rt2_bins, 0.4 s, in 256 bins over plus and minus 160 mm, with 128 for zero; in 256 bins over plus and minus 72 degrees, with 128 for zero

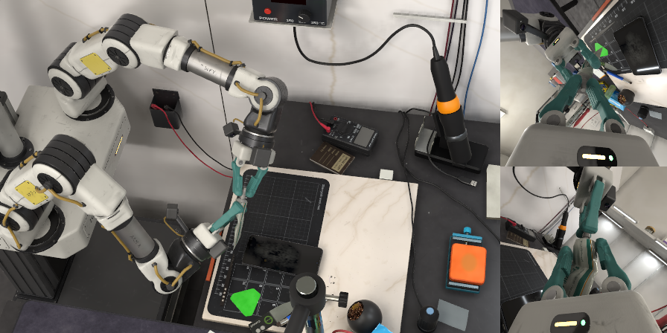R 511 -136 181, 66 66 36, 6 -52 85, 34. L 521 -105 211, -16 -69 -71, 82 31 -49, 7. Camera 812 -911 1493, -19 55 -82, 98 21 -8

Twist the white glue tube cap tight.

0 128 128 128 128 128 128 255 128 128 128 128 83 82 192
